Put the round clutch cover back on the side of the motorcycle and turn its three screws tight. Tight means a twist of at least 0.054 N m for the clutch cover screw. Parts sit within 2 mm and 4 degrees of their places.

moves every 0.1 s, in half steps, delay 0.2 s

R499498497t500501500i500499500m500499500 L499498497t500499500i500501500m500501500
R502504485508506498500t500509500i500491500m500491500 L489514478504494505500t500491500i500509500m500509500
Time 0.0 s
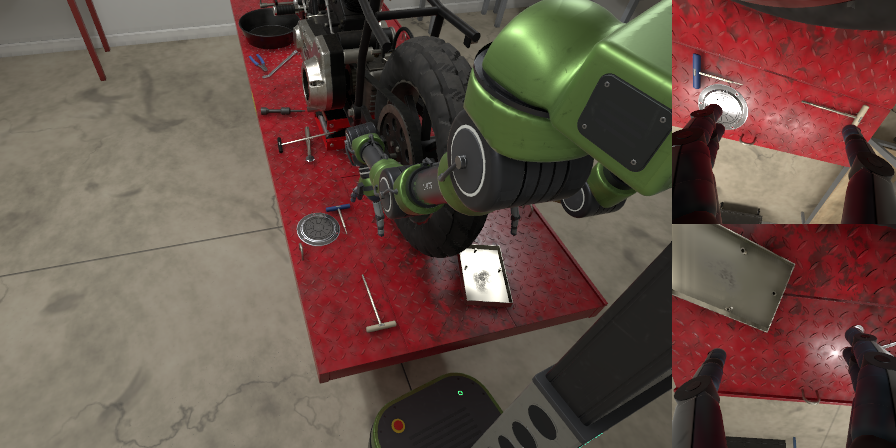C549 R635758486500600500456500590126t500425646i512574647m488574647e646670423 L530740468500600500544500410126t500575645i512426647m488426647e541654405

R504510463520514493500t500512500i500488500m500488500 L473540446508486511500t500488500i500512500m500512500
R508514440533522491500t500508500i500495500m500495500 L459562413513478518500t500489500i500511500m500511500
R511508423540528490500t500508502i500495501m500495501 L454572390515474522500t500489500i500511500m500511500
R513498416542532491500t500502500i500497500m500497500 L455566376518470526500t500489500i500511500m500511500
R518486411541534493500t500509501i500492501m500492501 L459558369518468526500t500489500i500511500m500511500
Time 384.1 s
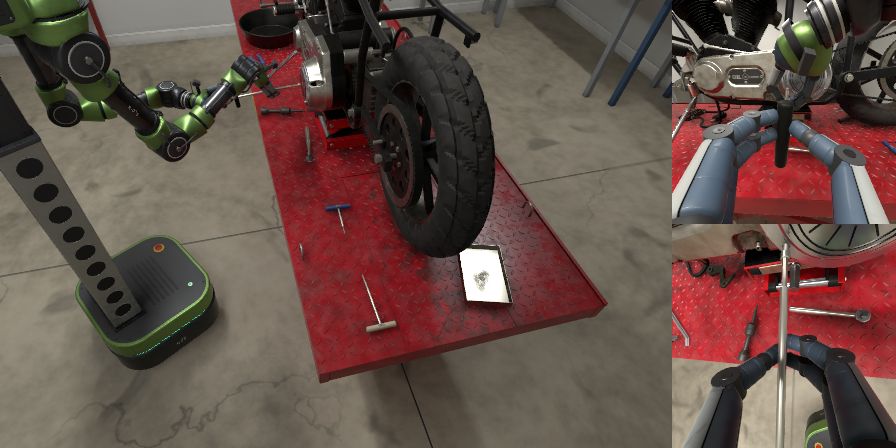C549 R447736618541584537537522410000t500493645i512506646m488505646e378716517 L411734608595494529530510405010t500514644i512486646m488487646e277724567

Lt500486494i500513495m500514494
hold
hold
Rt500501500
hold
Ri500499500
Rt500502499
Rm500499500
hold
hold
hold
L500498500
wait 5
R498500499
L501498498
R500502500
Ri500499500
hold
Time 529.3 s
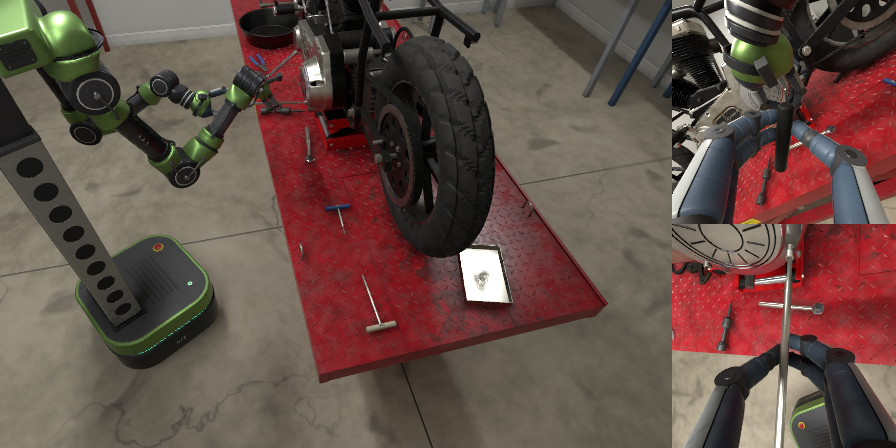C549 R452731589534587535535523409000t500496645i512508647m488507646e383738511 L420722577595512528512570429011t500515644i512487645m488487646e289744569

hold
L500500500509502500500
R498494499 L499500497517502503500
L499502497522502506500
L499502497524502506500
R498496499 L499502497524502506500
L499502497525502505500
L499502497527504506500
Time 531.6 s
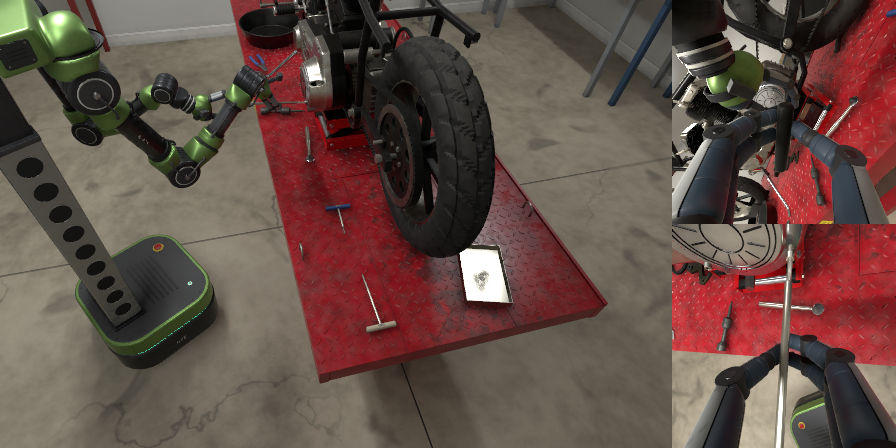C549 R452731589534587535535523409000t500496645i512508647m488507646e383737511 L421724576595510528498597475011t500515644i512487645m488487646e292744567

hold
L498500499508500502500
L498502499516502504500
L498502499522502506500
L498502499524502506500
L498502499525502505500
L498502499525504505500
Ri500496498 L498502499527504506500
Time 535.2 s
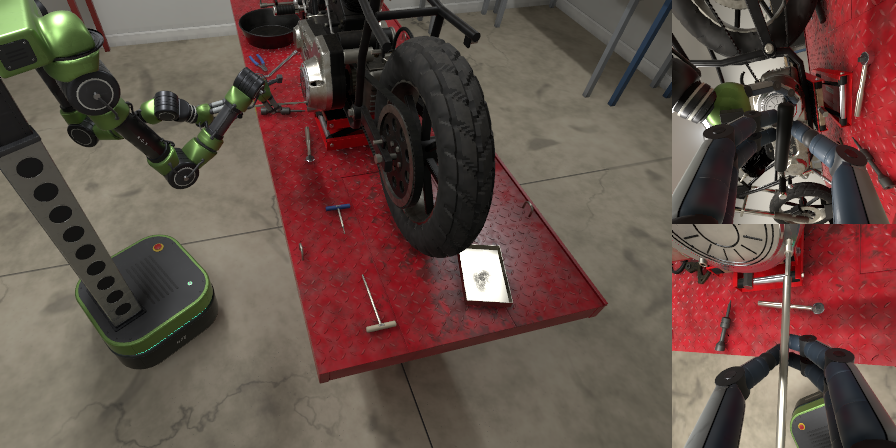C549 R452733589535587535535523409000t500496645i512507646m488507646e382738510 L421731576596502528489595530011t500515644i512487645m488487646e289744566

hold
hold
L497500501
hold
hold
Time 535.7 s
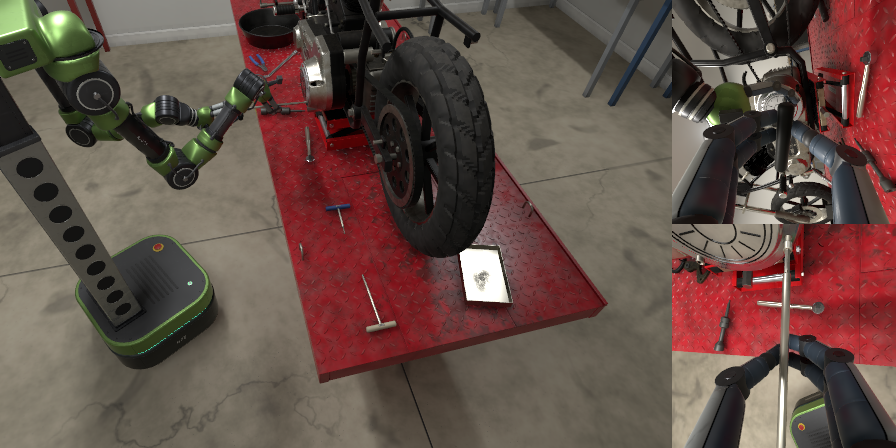C549 R452734589535587535535523409000t500496645i512506646m488507646e382738510 L421732576596499528492595531011t500515644i512487645m488487646e288744566

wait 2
R492502498500500504500
R484506496500500509500 L498498499
R468508491495500520500
R452506487491500532500
R438502484488500542500
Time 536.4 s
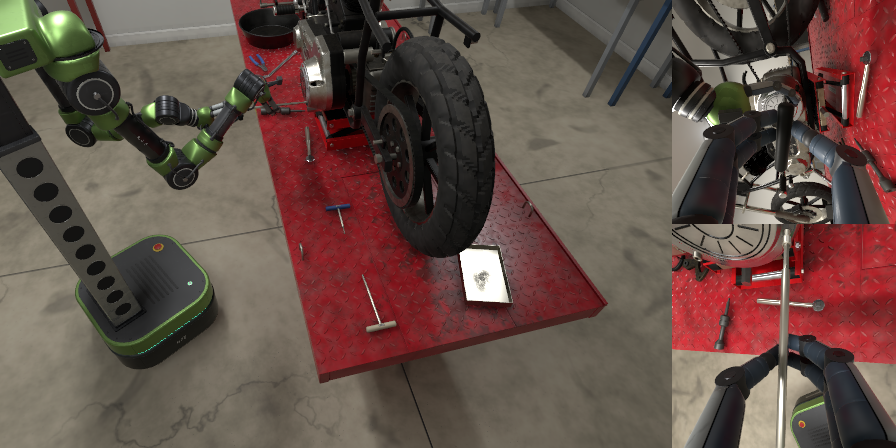C549 R451735589532588535534524409000t500496645i512506646m488507646e382738510 L421732576596499528492595531011t500515644i512487645m488487646e288744567

R430500482487500548500
R428498481488500550500
R434496483488500546500
R448492487491500536500
R464490491494500524500
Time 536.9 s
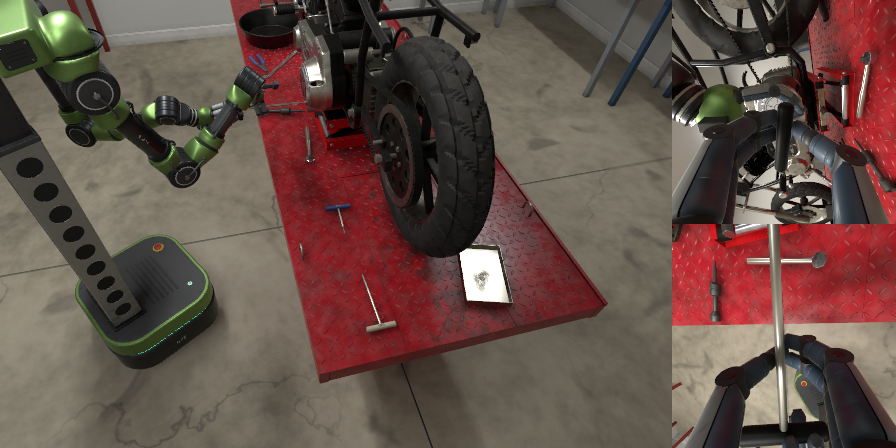C549 R439736586507596528527525407000t500496645i512506646m488507646e383737511 L421732576596499528492595531011t500515644i512487645m488487646e288744566

R480490495497500514500
hold
hold
hold
hold
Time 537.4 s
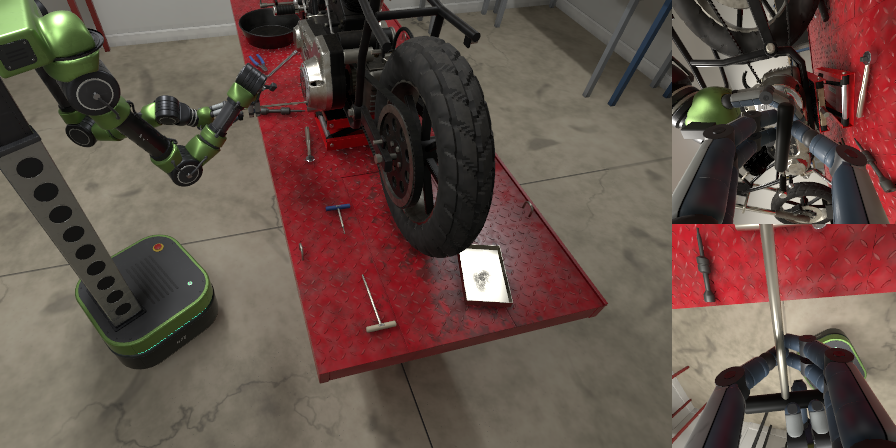C549 R433735584494597525524526406000t500496645i512506646m488507646e385737512 L421732576596499528492595531011t500515644i512487645m488487646e288744566

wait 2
Rt500505498i500496498m500497499 L498500499t500492497i500508497m500508497
Rt500509496i500492497m500493498 Lt500499500i500501500m500501500
Rt500510495i500491496m500492497 Lt500501500i500499500m500499500
Rm500492496 Lt500502500i500497500m500497500
Rt500510495 Lt500503500i500496500m500496500
Ri500492497 Lt500508500i500492500m500491500
Rt500509495m500493497 Lt500519500i500484500m500483500
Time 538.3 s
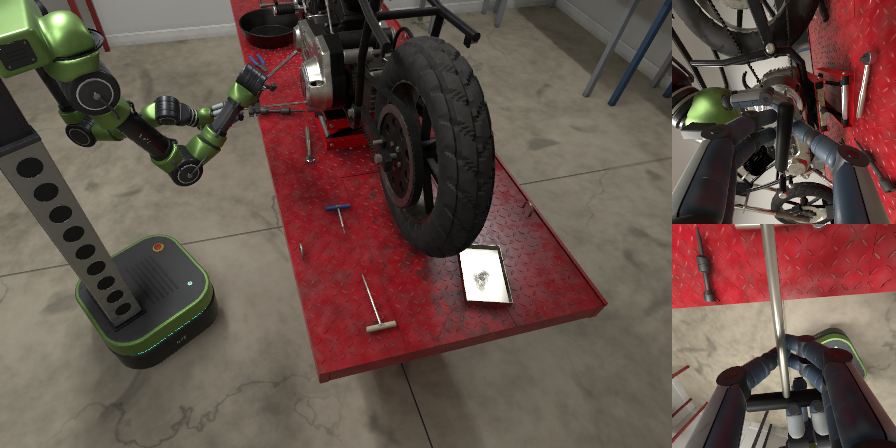C549 R433735584493597525524526406000t500498644i512505646m488505645e385737512 L421732576596499528492595531017t500518645i512483646m488484646e288744566

Rt500509495 Lt500529499i500477500m500477500
Ri500492496 Lt500528499i500473500m500473500
Lt500525500i500472500m500472500
Lt500517500i500478500m500478500
hold
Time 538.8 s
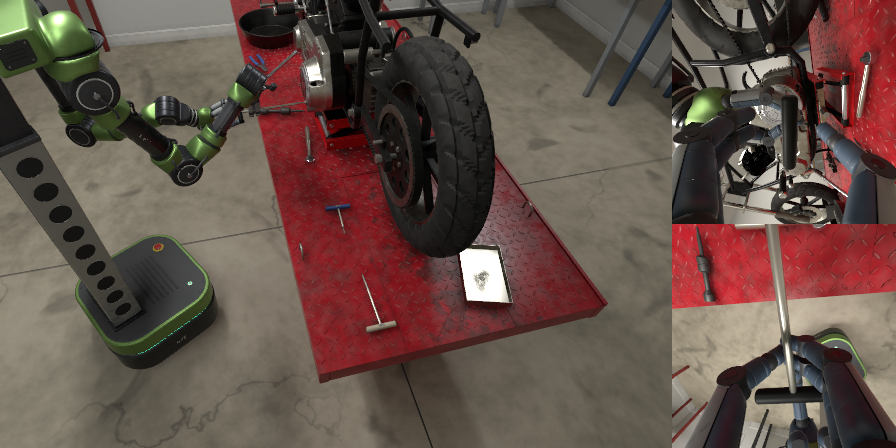C549 R433735584493597525524526406000t500499644i512505646m488505645e385737512 L421732576596499528492595531075t500549645i512457647m488457647e288744566

Lt500504500
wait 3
L492498498
L478498494
L466498490
L457500490
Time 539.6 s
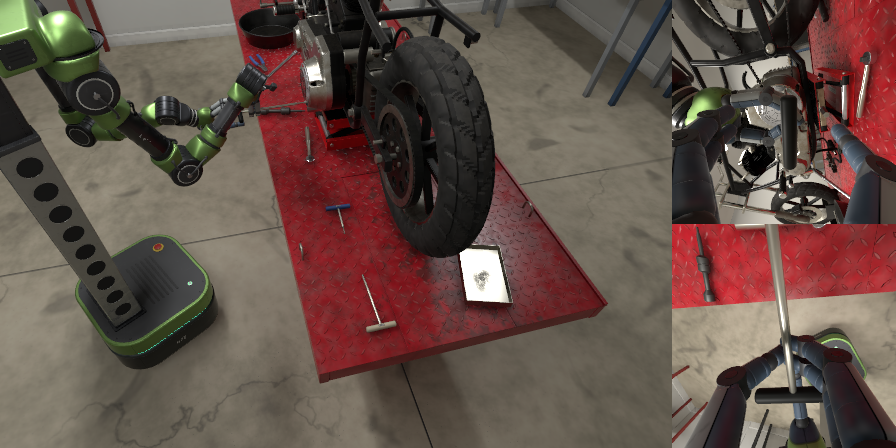C549 R433735584493597525524526406000t500499644i512504646m488505645e385737512 L421732576596499528492595531106t500562645i512439647m488439647e288744566

L462500490479500493500
L473498494441500483500
L484498496405502474500
L493498501381502468500
L496498500369502463500
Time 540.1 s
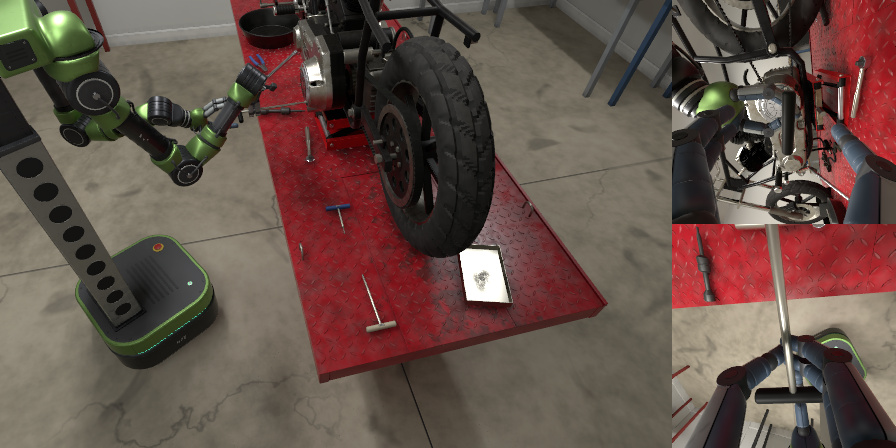C549 R433735584493597525524526406000t500499644i512504646m488505645e385737512 L415732574596499528496599516106t500562645i512439647m488439647e281745568

L496496500366502461500
L494484506385502468500
L491466516424502480500
L490444522460504489500
L488432525
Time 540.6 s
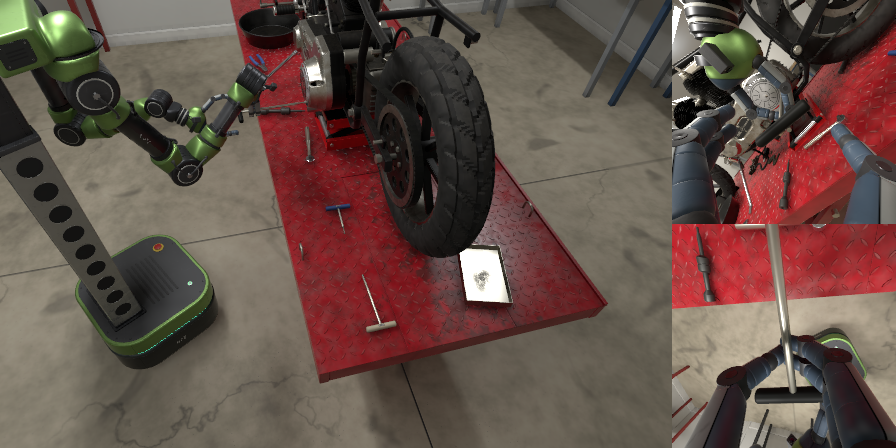C549 R433735584493597525524526406000t500499644i512505646m488505645e385737512 L414732575596500528517578440106t500562645i512439647m488439647e275745568

L488426525496504500500
L487424527
L496436523
L513458518500502500500
L526478515
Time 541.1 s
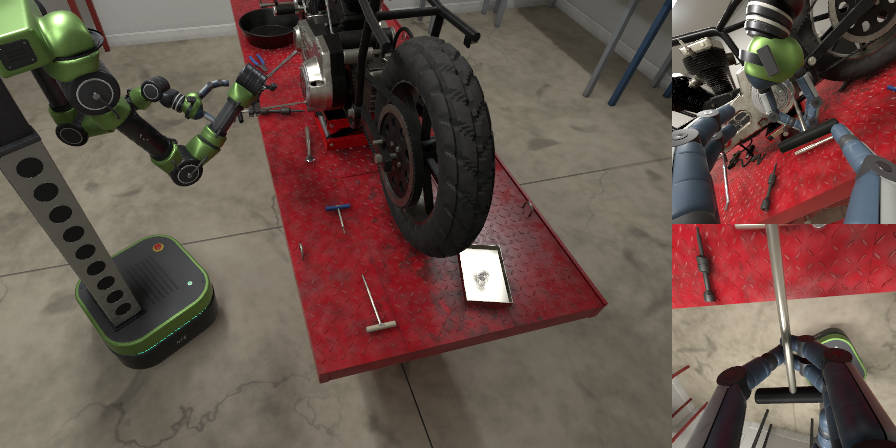C549 R433735584493597525524526406000t500499644i512505646m488505645e385737512 L412719579597500526518571432106t500562645i512439647m488439647e279745568

L531492510
L525512505
L516540495
L505562498
L497576514
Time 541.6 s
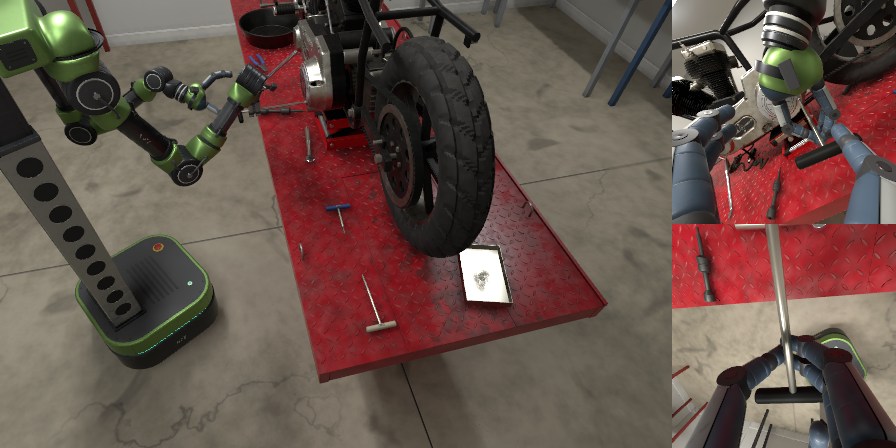C549 R433735584493597525524526406000t500499644i512505646m488505645e385737512 L417716582597501525517571431106t500562645i512439647m488439647e285745569

L487568539
L483552564
L478524577
L477492581
L480462569
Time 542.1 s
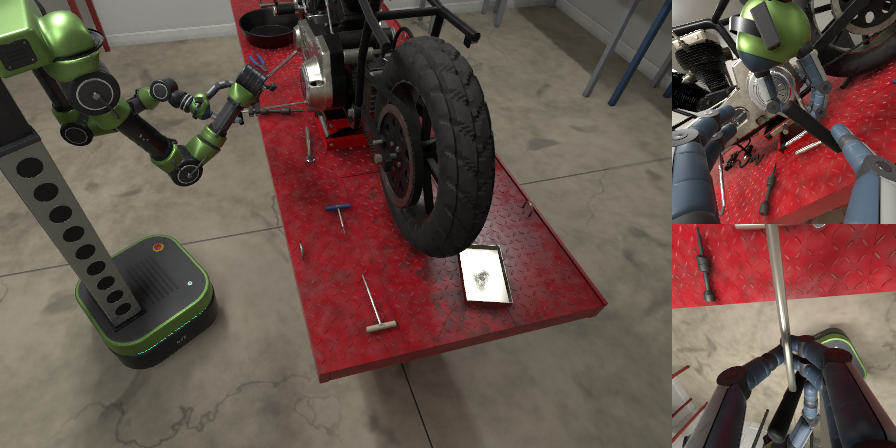C549 R433735584493597525524526406000t500499644i512505646m488505646e385737512 L417728586597500525517571431106t500562645i512439647m488439647e280745569

L487436548
L494422519
L501416489t500499501
L508424461
L514444439
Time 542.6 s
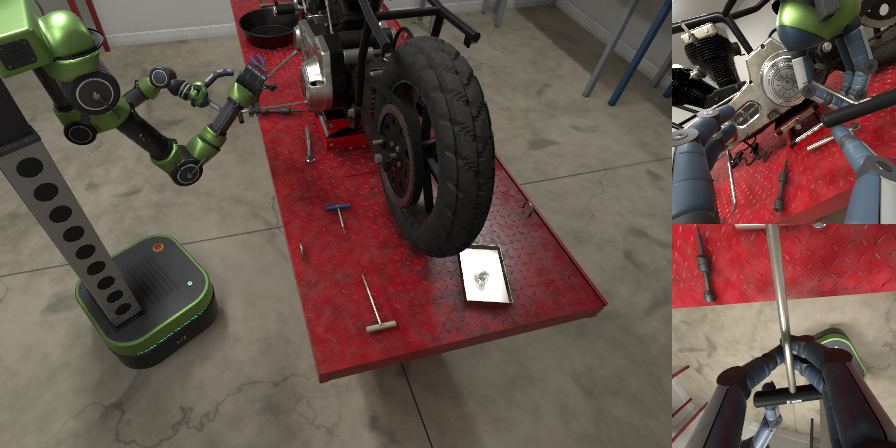C549 R433735584494597525524526406000t500499644i512504646m488505646e385737512 L414722598597500525517571431106t500563645i512439647m488439647e282745570

L517472425t500499500
L519504421
L517534429
L513560448
L505576475
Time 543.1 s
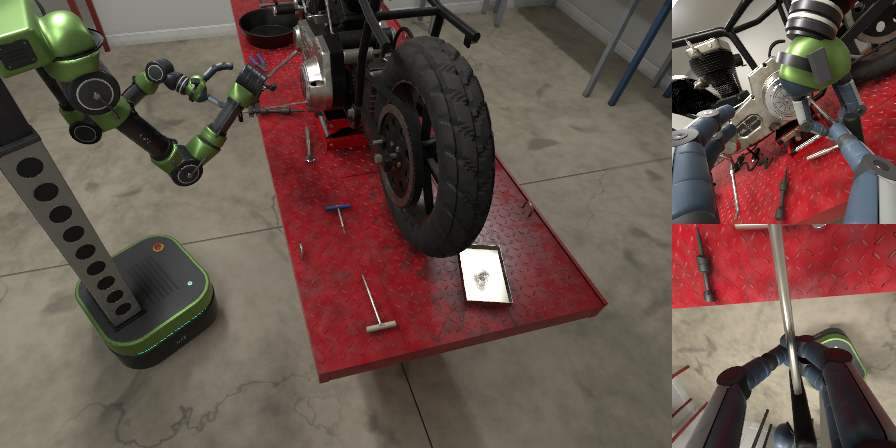C549 R433735584493597525524526406000t500499644i512504646m488505646e385737512 L417713586597500525517571431104t500561646i512439647m488439647e287744570

L496582507t500502499
L487572539
L480554564
L476524576
L476492580
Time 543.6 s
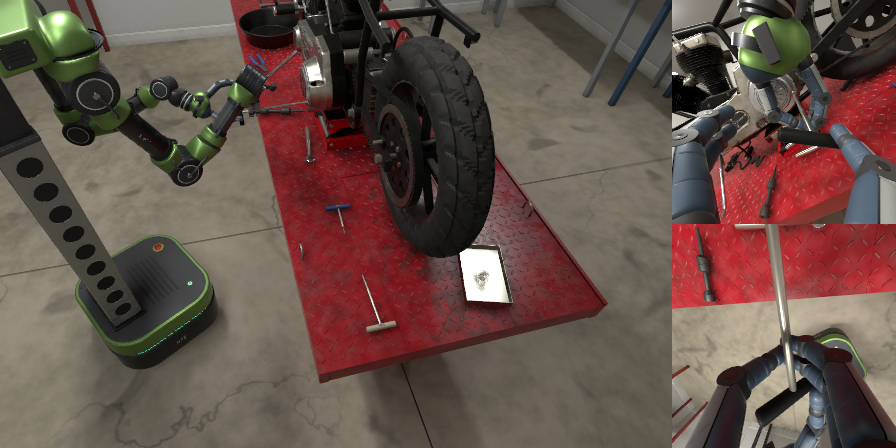C549 R433735584493597525524526406000t500499644i512505646m488505646e385737512 L418727585597500525517571431105t500562645i512439647m488439647e281745569

L480462569
L485434551
L493422521
L500414491
L510426462t500499501
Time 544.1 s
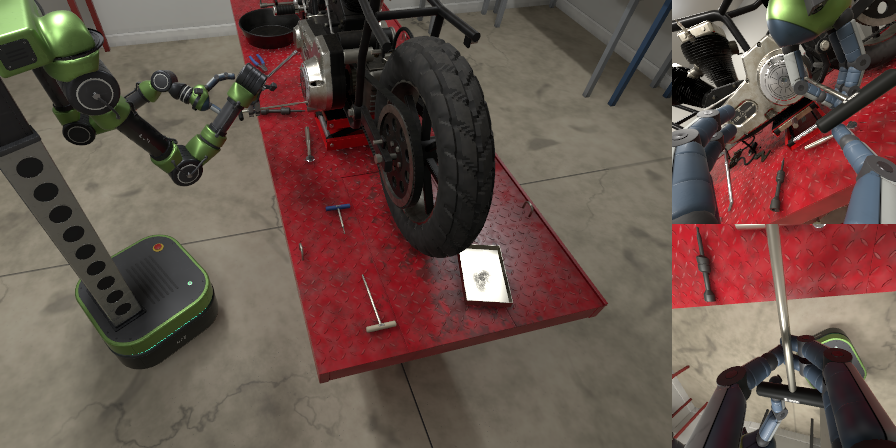C549 R433735584494597525524526406000t500499644i512504646m488505646e385737512 L414725597597501525517571431106t500563645i512439647m488439647e281745570

L515444440
L519474426
L519506421
L516538431
L509562448
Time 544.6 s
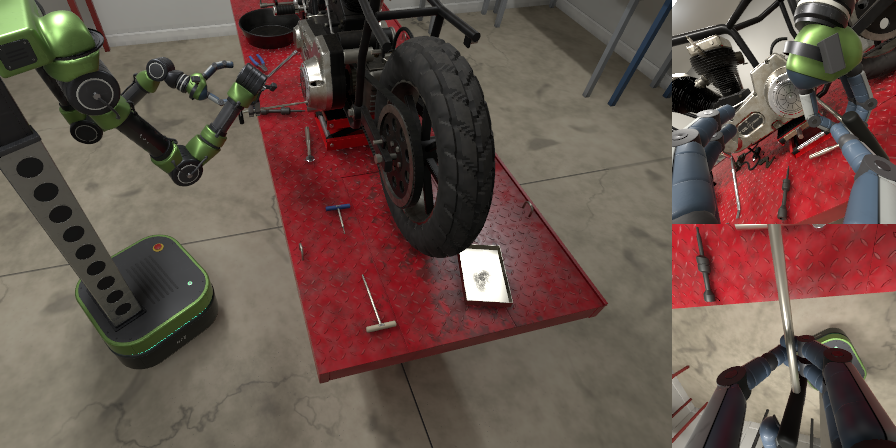C549 R433735584493597525524526406000t500499643i512504646m488505646e385737512 L416713591597501525517571432105t500562646i512439647m488439647e287744571

L500576475
L493582508
L489568524t500501499
L492546523
Lt500501499
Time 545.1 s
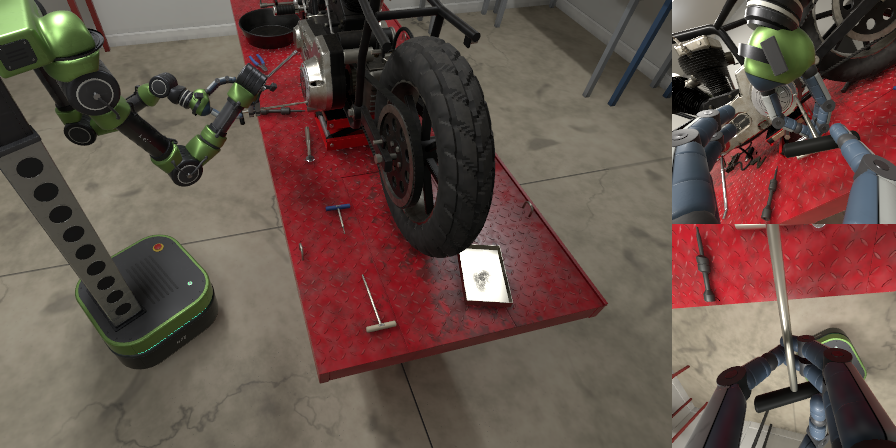C549 R433735584493597525524526406000t500499643i512505646m488505646e385737512 L418723583597500525518571431104t500561646i512439647m488439647e283745569

hold
hold
hold
L497498501
L494500515t500500501
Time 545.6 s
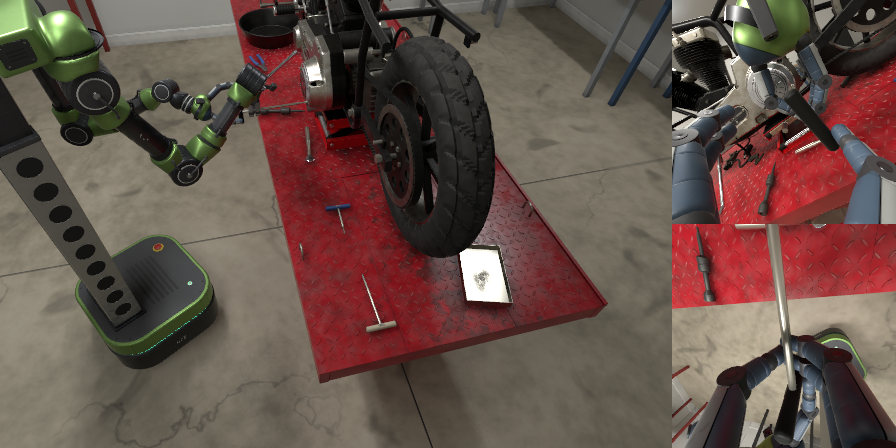C549 R433735584493597525524526406000t500499643i512505646m488505646e385737512 L418729586597500525517571431106t500562645i512439647m488439647e280745569

L488506542
L483500564t500499501
L480482576
L482454568
L486428549t500498500
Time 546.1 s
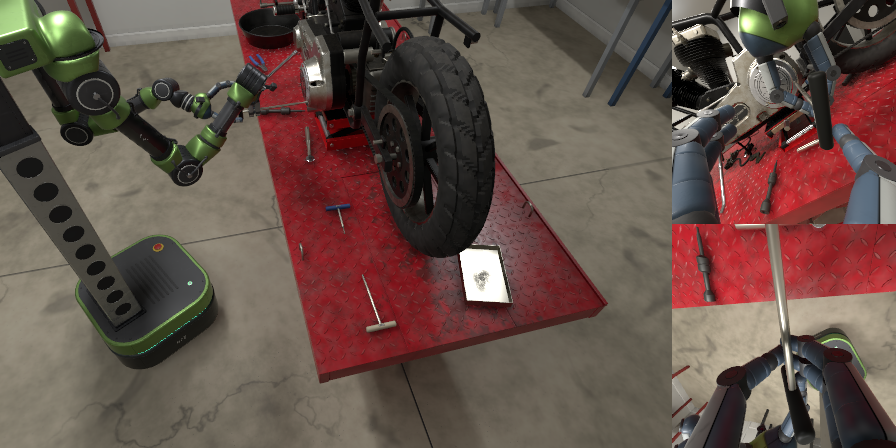C549 R433735584493597525524526406000t500499643i512504646m488505646e385737512 L416729591597501525517571431106t500563646i512439647m488439647e280745569

L491416520
L500412488
L508428457
L516450431
L520484419t500501500
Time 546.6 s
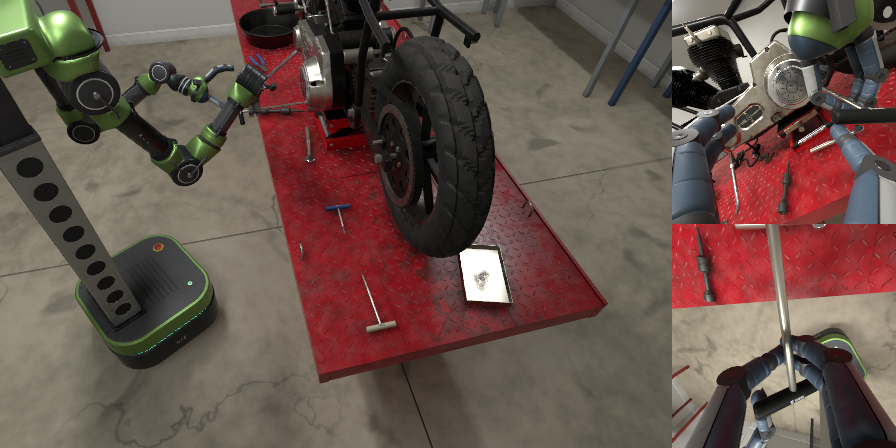C549 R433735584494597525524526406000t500499643i512504646m488505646e385737512 L414716598597501525517571431105t500561646i512439647m488439647e286744571

L519516417
L516546431
L509572452
L500584484
L493582517
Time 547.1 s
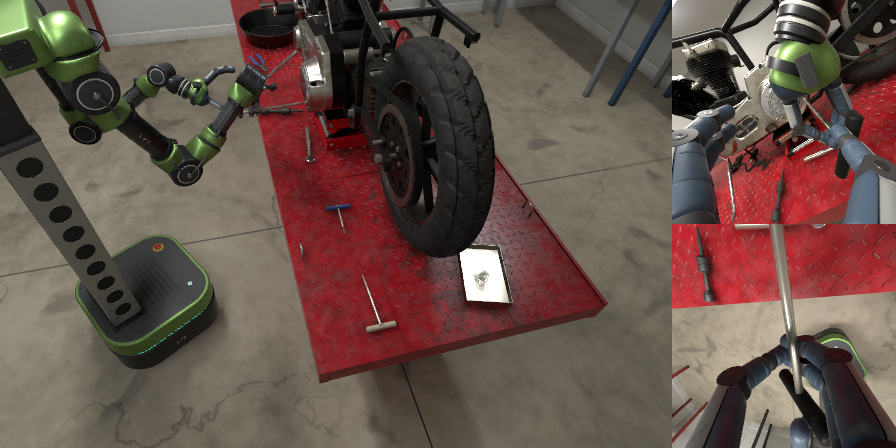C549 R433735584493597525524526406000t500499643i512505646m488505646e385737512 L418715585597500525518571432105t500561646i512439647m488439647e287744570

L487564548t500501499
L482542570t500501499
L480508581
L478474577
L482444561
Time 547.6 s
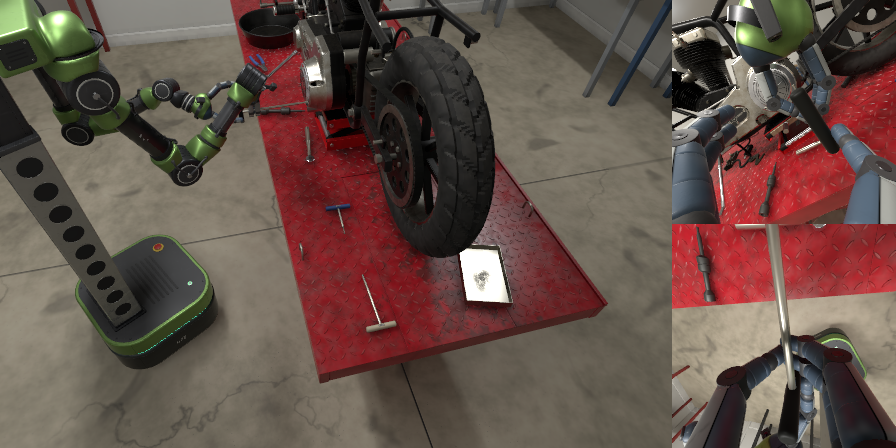C549 R433735584493597525524526406000t500499643i512504646m488505646e385737512 L418729588597500525517571431106t500562645i512439647m488439647e281745569

L488420537
L496414507t500499501
L505418475
L510438446
L515462424
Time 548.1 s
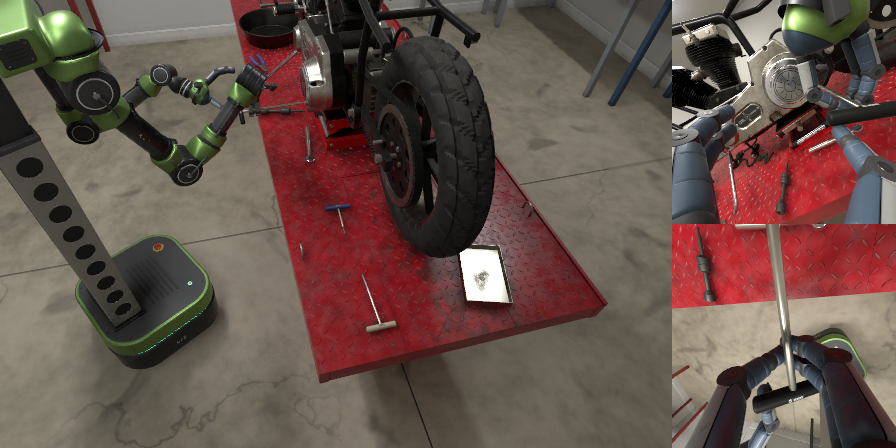C549 R433735584494597525524526406000t500499643i512504646m488505646e385737512 L415720598597500525517571431106t500563645i512439647m488439647e284745571

L516494417
L516526422
L513554441
L505576466
L498582499
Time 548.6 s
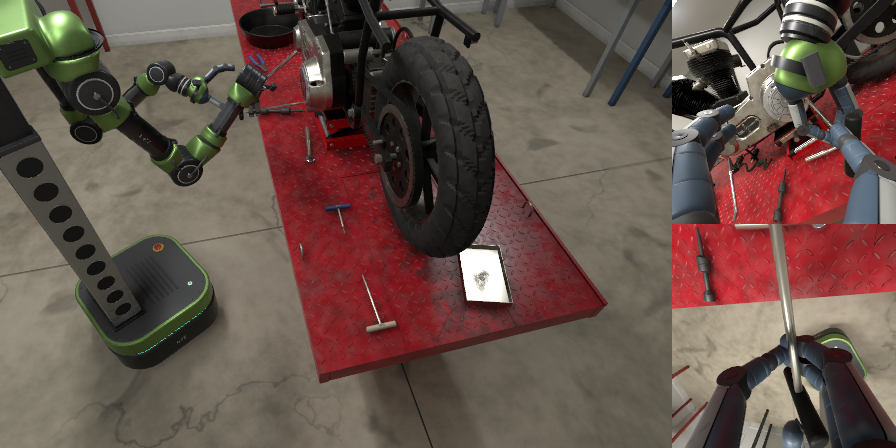C549 R433735584493597525524526406000t500499643i512504646m488505646e385737512 L418713586597500525517571431105t500562646i512439647m488439647e288744570

L490576531
L483556559
L478530577
L477498581t500500499
L479466575
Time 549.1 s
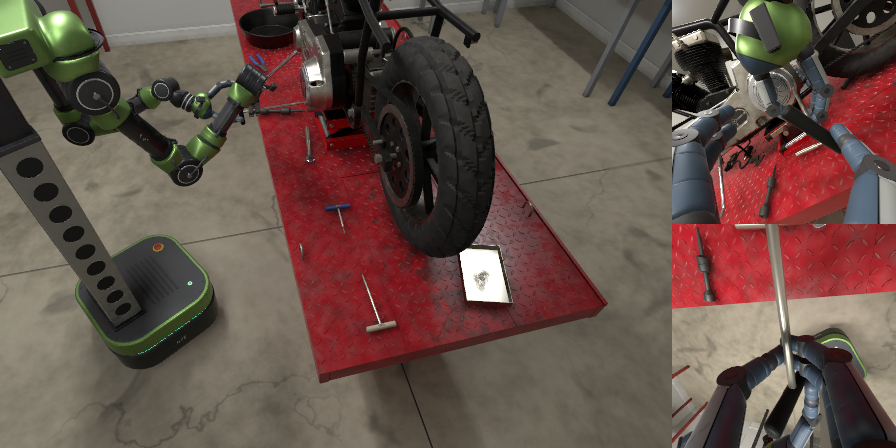C549 R433735584493597525524526406000t500499643i512504646m488505646e385737512 L418728587597500525517571431105t500562646i512439647m488439647e281745569

L486438554
L493420526
L502414492
L508422461t500500501
L514444434
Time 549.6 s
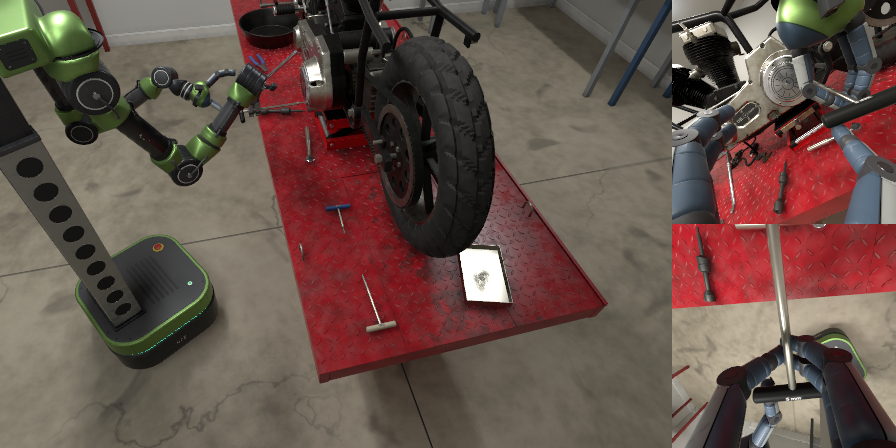C549 R433735584494597525524526406000t500499643i512504646m488505646e385737512 L415720599597500525517571431106t500562645i512439647m488439647e285745571

L516474417
L516510417t500499500
L515540428
L509566452
L501582482t500501500
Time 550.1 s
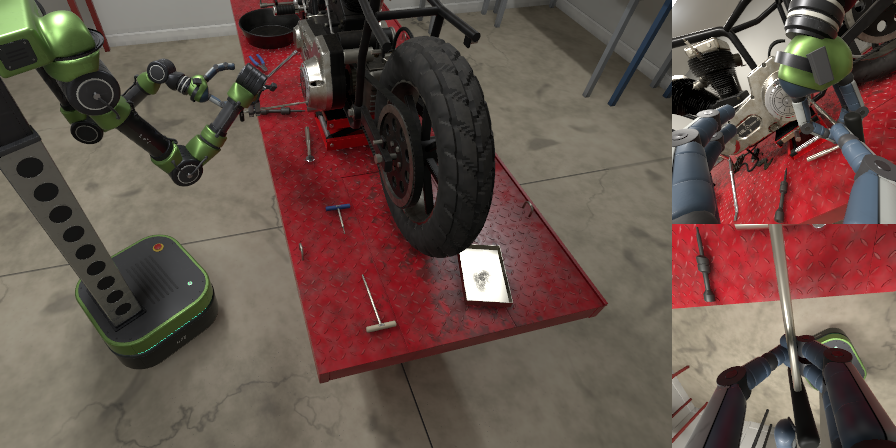C549 R433735584493597525524526406000t500499643i512504646m488505646e385737512 L418714586597500525517571431105t500561646i512439647m488439647e287744570

L492582514
L486570545t500502500
L481544567
L477514581
L478480580
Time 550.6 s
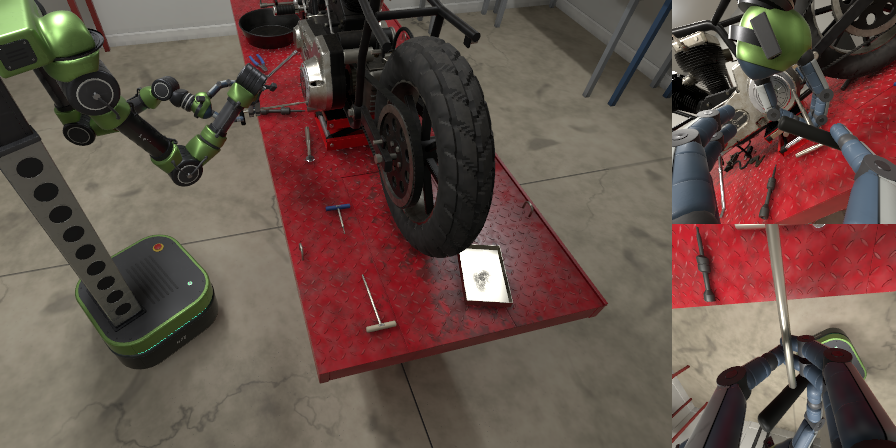C549 R433735584493597525524526406000t500499643i512504646m488505646e385737512 L419726585597500525517571431105t500562646i512439647m488439647e282745569

L482452570
L489428544t500499500
L497414514
L499428497
L499464497t500499500
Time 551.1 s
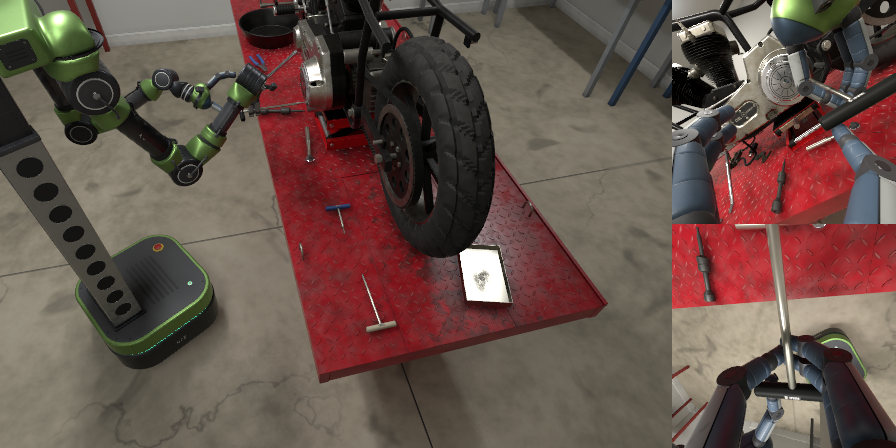C549 R433735584494597525524526406000t500499643i512504646m488505646e385737512 L415724598597500525517571431106t500563646i512439647m488439647e283745570

L492496502
L480508503
L465506497
L455500491
L457498490
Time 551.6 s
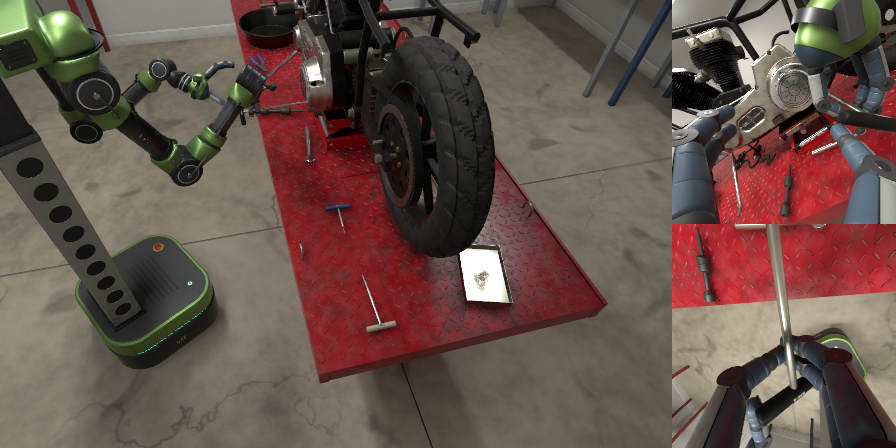C549 R433735584493597525524526406000t500499643i512504646m488505646e385737512 L414717599597501525517571431105t500562646i512439647m488439647e284745571

L470498492
hold
hold
hold
hold
